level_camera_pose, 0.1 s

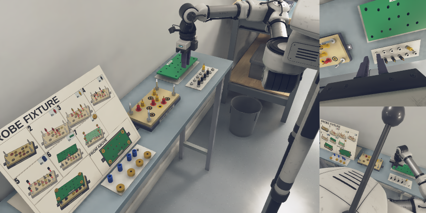R 108 601 1082, -1 100 0, 51 1 86, 23. Base. Camera 710, -1 61 79, 100 1 0
R527650521499600500551501586023 B500500500

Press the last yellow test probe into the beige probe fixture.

R536651531499600500551500586023
